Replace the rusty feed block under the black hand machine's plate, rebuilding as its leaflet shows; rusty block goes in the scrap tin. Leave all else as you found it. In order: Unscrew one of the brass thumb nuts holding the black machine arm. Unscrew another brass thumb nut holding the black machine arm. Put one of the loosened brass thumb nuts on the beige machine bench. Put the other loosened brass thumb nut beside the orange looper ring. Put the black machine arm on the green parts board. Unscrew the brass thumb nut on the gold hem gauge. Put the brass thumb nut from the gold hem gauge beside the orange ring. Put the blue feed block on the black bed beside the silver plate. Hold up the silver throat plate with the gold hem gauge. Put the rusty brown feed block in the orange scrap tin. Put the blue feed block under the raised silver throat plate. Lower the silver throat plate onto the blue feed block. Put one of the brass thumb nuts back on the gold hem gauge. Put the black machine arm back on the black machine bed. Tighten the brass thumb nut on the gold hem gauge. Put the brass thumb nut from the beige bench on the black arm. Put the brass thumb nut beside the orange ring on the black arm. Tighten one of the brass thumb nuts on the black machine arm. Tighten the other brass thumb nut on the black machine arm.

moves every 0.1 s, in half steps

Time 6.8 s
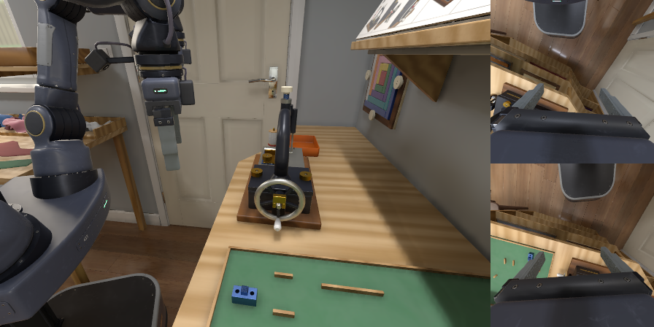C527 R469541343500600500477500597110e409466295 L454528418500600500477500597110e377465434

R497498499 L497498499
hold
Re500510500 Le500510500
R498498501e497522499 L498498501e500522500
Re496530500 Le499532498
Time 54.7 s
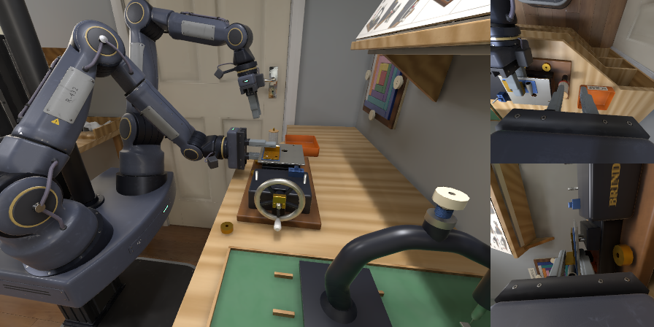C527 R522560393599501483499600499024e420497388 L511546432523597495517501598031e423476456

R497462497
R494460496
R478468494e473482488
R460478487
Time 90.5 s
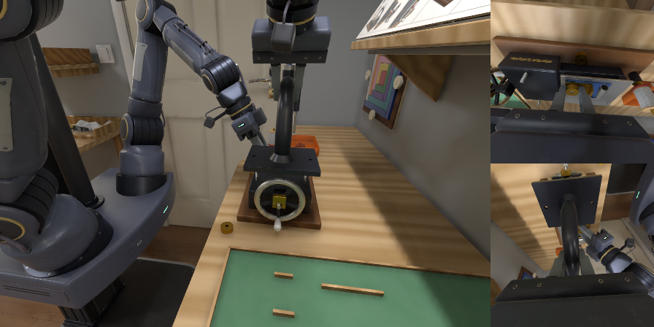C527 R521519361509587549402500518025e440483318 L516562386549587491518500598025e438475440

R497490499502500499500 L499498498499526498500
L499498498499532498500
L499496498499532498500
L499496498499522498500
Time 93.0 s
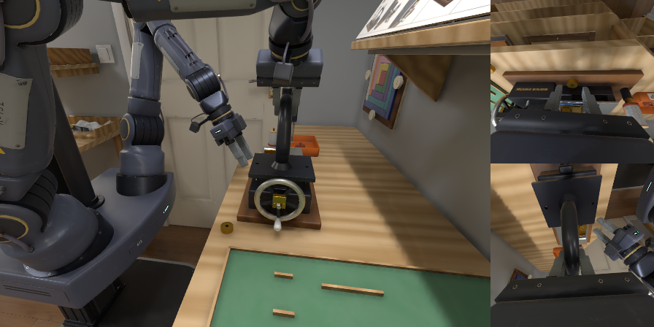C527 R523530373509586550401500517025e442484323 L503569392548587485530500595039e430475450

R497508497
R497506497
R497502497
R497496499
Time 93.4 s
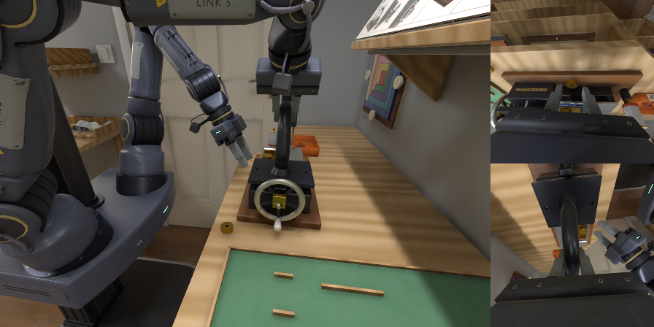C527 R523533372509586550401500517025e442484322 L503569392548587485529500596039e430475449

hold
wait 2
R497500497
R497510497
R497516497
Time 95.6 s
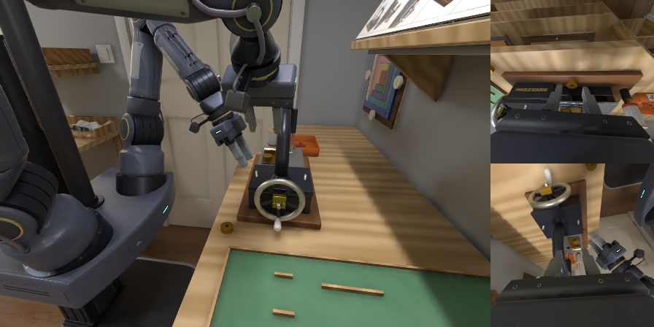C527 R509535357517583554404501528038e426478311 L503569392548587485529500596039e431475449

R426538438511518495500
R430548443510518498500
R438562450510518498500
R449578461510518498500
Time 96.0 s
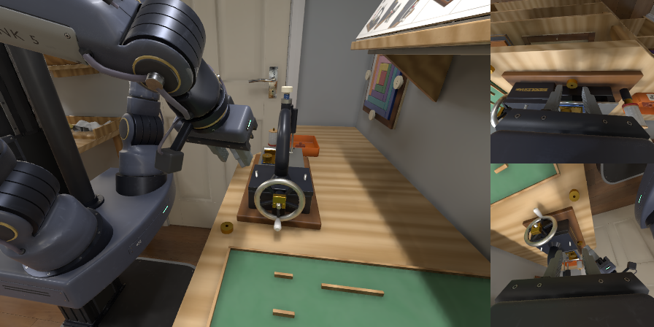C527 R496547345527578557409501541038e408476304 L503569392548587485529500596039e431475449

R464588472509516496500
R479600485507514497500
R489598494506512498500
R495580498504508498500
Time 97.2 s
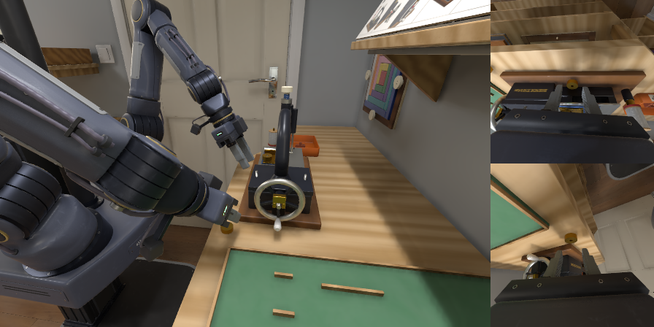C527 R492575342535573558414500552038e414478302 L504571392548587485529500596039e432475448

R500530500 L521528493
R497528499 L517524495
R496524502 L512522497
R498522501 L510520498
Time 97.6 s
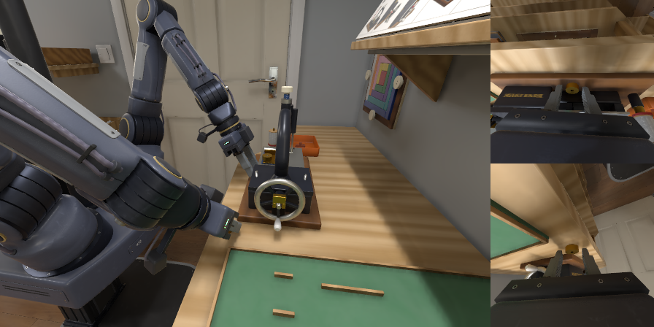C527 R492581342535573558414500552038e419479300 L508576391548587485529500596039e438475443

R498512501 L506512498
hold
hold
R498498501500500500462 L498500501500500500461
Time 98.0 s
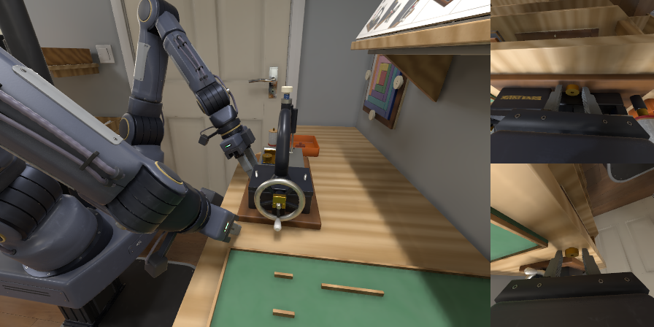C527 R492582342535573558414500552038e420480300 L509577390548587485529500596039e439476442

L498500501
hold
hold
hold
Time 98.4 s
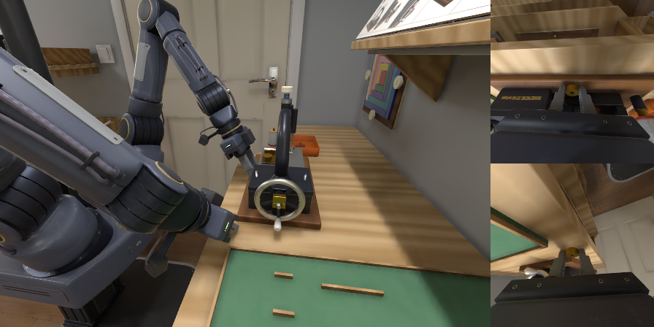C527 R492582342535573558414500552026e420480300 L509578390548587485529500596026e439476442

hold
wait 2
R500472500 L484472504
R502442499 L470444506
R504416500498498501500 L459422496500504500500
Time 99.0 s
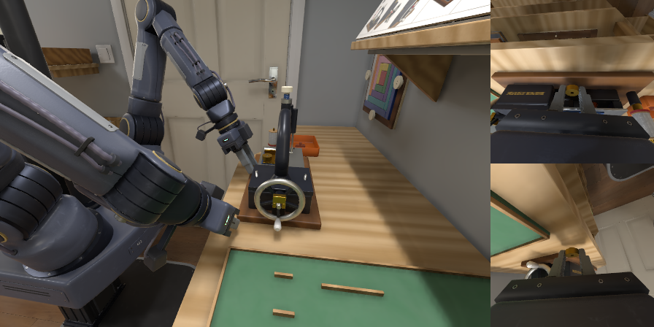C527 R492576342535573558414500552026e416478301 L506572391548587485529500596026e435475446

R510402498494498502500 L462418477500510500500
R516400497494498502500 L476428447500516500500
R525402498494498502500 L490442424500518500500
R547412498 L508464416500516500500
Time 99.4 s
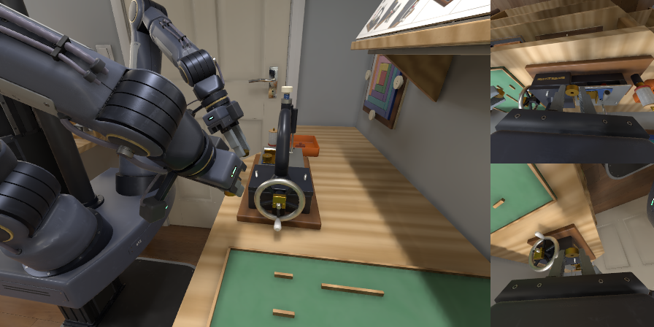C527 R496556341533576556414500551026e407476303 L501557381546587481538500592026e430475449

R566428498 L520484424
R585452501e569504519 L530498433500504500500
R596470507502496499500 L531504441
R597494520506492498500 L523514462
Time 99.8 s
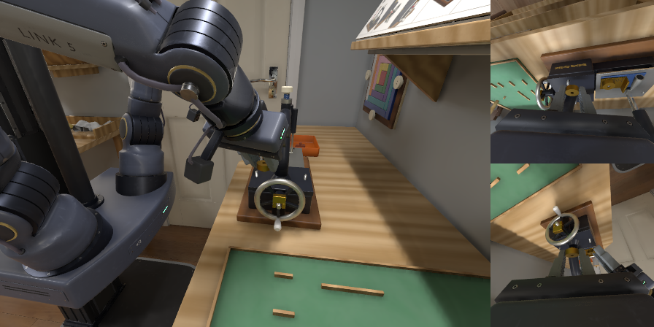C527 R513545342531576556413500549026e419477306 L507556366545587479542500591026e439475438

R592510533507488495500 L509518481
R580526546507482495500 L502518495
R567536556507476495500 L500516500
R547536554505468496500 L499510503
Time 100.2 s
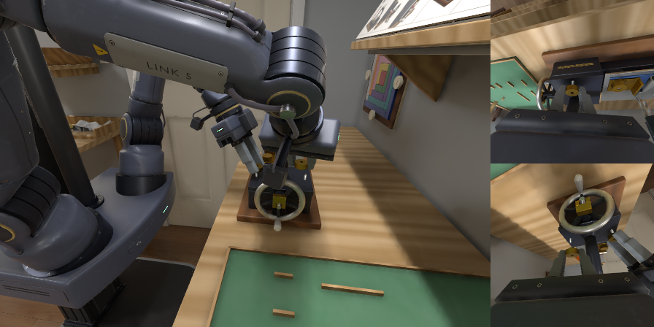C527 R530550350525573563407499537026e440485309 L508560364545587479542500591026e442476435

R527530547503462497500
R514524542500458500500
R507520536498460501500
R502520525498470501500
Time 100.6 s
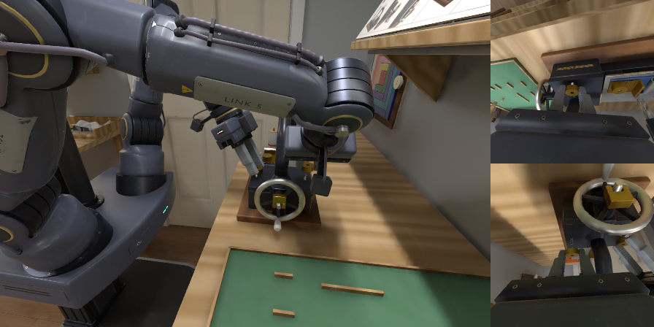C527 R535556359506573568400500509026e455495312 L508561364545587479542500591026e442476435

R499518513500484500500
R498518505
R498514501499498498500
R498510501
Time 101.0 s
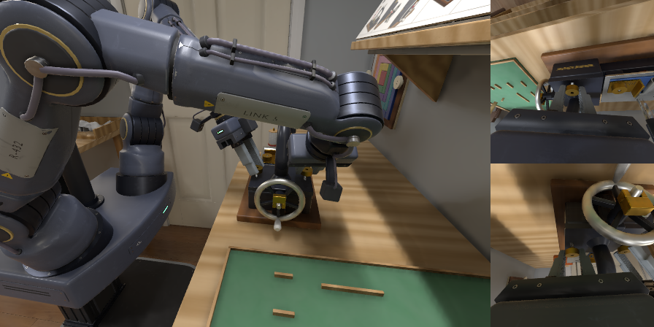C527 R535559361501573568400500502026e458498313 L508561364545587479542500591026e442476435

hold
hold
hold
R498502501 L498502501
R498506501500500500514 L498506501500500500515
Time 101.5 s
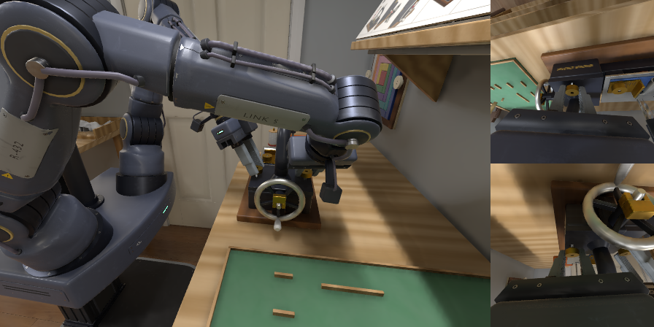C527 R535560361501573568400500502026e458498313 L508561364545587479542500591026e442476435

R498506501500500500504 L498506501500500500504
hold
hold
hold
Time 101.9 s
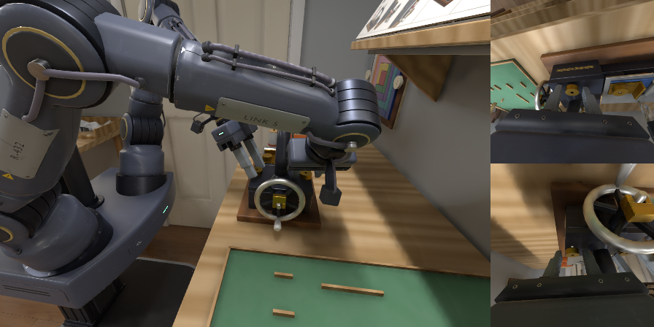C527 R535561361501573568400500502036e459498313 L508562364545587479542500591032e442476434

hold
hold
hold
R498498496 L496498500
R503500481 L479500502
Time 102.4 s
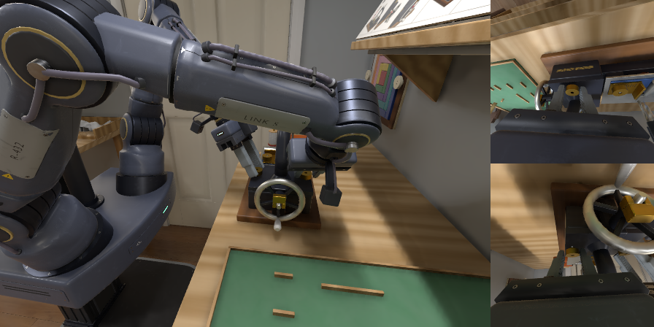C527 R535561361501573568400500502030e458498313 L508562364545587479542500591030e442476434

R506502473 L471502504
R506502508 L504502490
R505500548 L543500473
R496500552 L547500482
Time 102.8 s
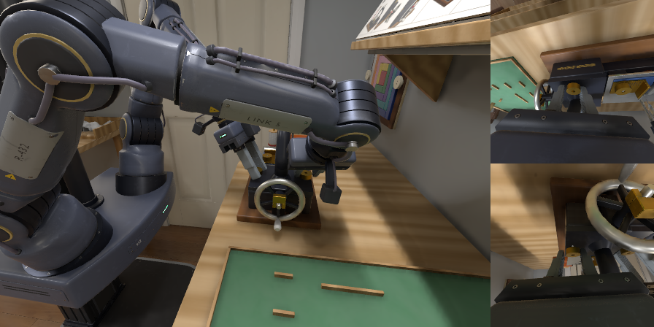C527 R535562364500573568400500501030e460499314 L511562362545587480542499591030e444476432

R486500519 L519500503
R483498470 L474498526
R491494439e492500477 L442496531
R502496447e503510486 L445498519
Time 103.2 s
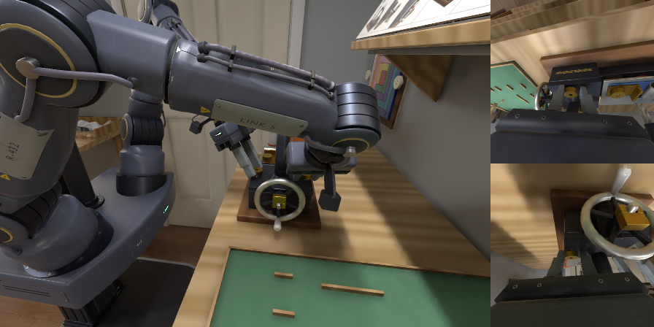C527 R534562357501573568400500502030e458498312 L506562366545587479542500591030e441476436

R513498484e513514501 L477498497
R514500533e517510519 L524500475500500500500
R506500565 L557500469
R496502556 L549500482
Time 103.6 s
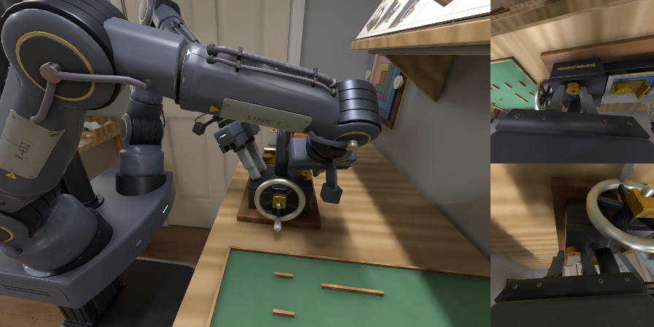C527 R535561364500573568400499501031e460499314 L511562362545587479542500591030e444476433

R486500519 L519498503
R485498469 L474498526
R491496437 L442496531
R502498447 L448498520
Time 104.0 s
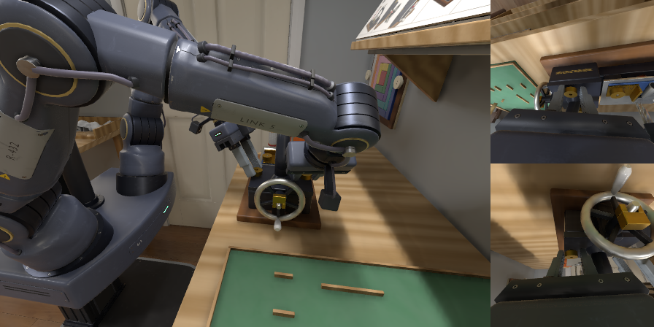C527 R534562357502573568400500502030e458498312 L506562366545586478542500591030e441476436

R512498482 L477498497
R514500533 L521500474
R506500565 L556500468
R496500556 L550500481
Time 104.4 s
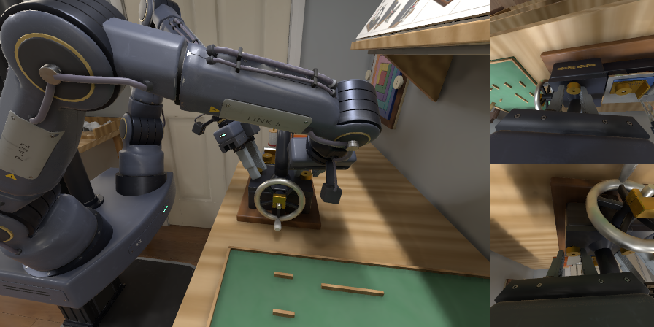C527 R535562364500573568400499501030e460499314 L511562362545587479542500591030e443476433

R486500519 L521500504
R485498469 L474498526
R491496439 L440496532
R502496447 L446498521
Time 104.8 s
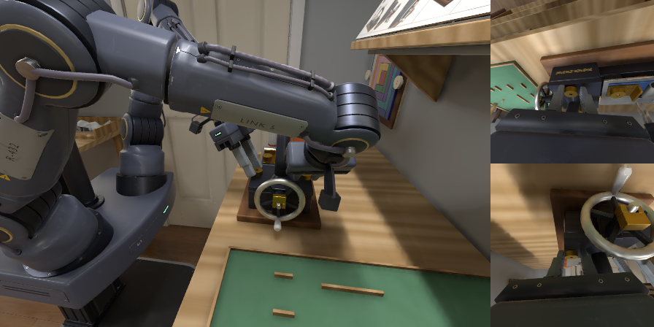C527 R534562357502573568400500502030e458498312 L506562366545586478542500591030e441475436

R512496482 L477500497
R514500533 L523500473
R506502565e513502536 L556500468
R495500554 L549498482
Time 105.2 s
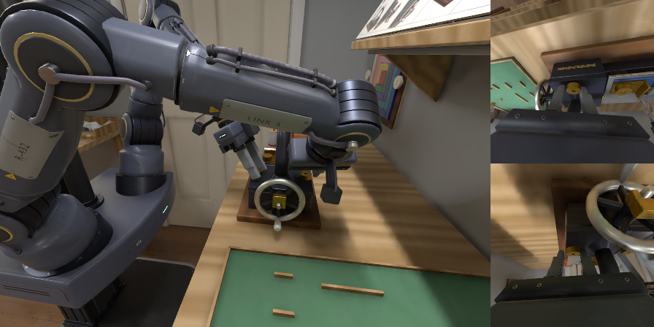C527 R535562364500573568400499501030e460499314 L511562362545587479542500591030e443476433

R485500521 L521498504
R485498469 L474498526
R492496436 L440498532
R503498445 L444500522
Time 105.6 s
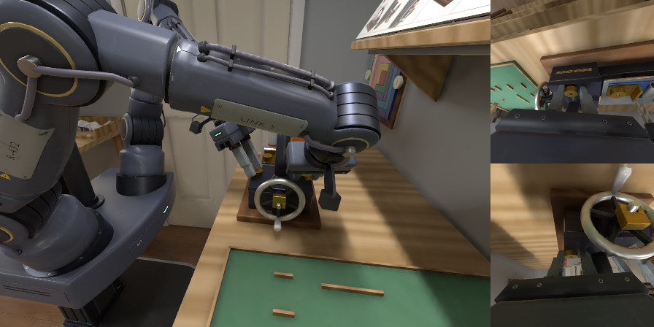C527 R534562357501573568400500502030e458498312 L506562366545586478542500591030e441475436

R512498482 L475500498
R515500535 L523500473
R506500565 L556500468
R496500556 L550498481
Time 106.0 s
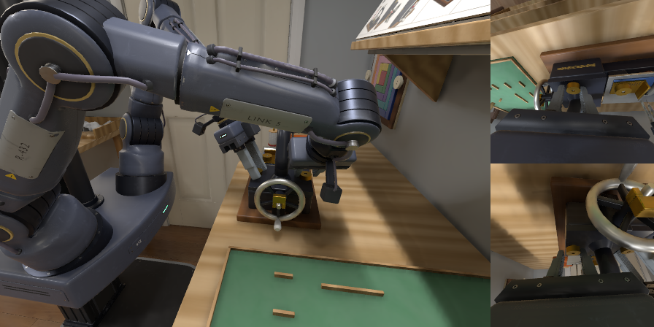C527 R535561365501573568400500501030e460499314 L511562362545587479542500591030e443476432

R486500519 L519498503
R482498468 L474498526
R490496435 L441496534
R493498447 L452498529
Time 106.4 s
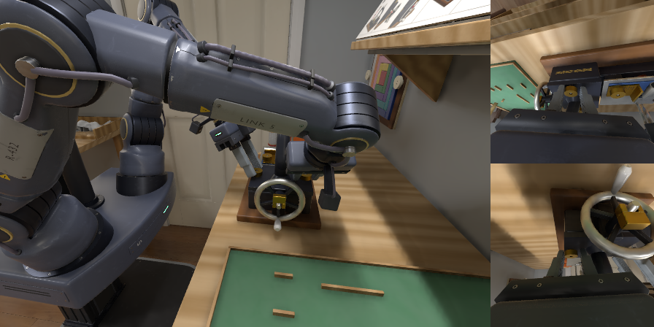C527 R534562357502573568400500502030e457498312 L506562366545586478543501590030e441475436

R492498477 L478498516
hold
hold
R509500501 L495500493
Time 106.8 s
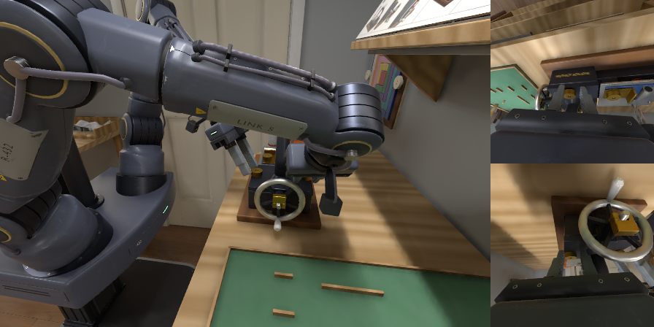C527 R533562356501573568400500502030e457498310 L505562367545587479542500591030e439475437

R516498506 L495500483
R516498537 L524498470
R504498566 L554498468
R496500556e500492526 L550498481
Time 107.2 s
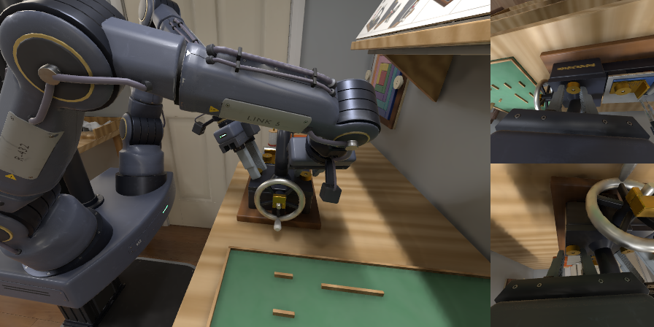C527 R535561365501573568400500501030e460499314 L511562362545587480542500591030e443476432

R485500517e491488508 L520500502
R483498466e487492486 L472498527
R492496434 L440496532
R503498446 L448498520
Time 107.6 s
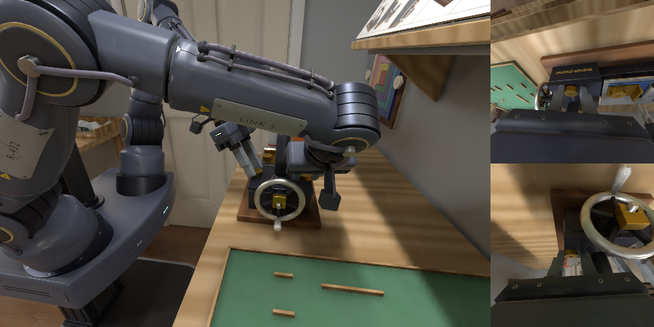C527 R534562357501573568400500502030e458498312 L506562366545586479542500591030e441476436

R513498484 L475498498
R513500536 L523500473
R506500565 L556500468
R496502556 L550500479
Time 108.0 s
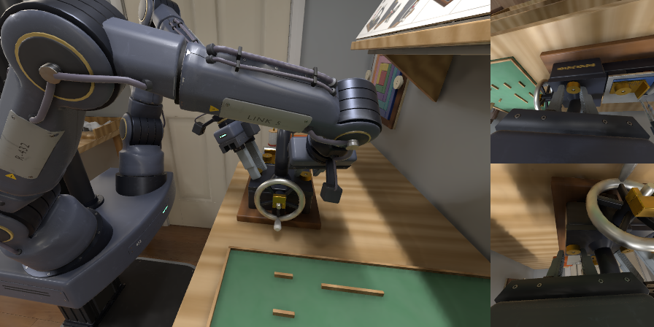C527 R535561365501573568400500501030e460499314 L511562362545587480542499591030e443476432

R486502519 L519500503
R482498468 L474498526
R491496437 L442496531
R504498442 L442498522
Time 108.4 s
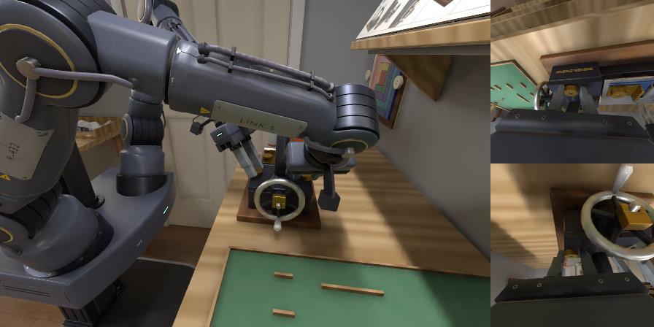C527 R534562358501573569400500502030e458498312 L506562366546586478542501591030e441476435

R513496479 L471496499
R513500536 L522498475
R506502565 L556500468
R494502568 L550500481
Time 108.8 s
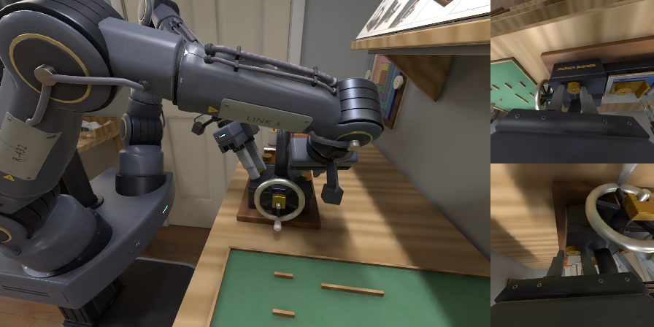C527 R535562364501573568400500501031e460499314 L511562362545587480542500591030e443476433

R486504530 L522500501
R484498472 L474500526
R492496434e492498475 L440496532
R503496445e505508485 L442498522
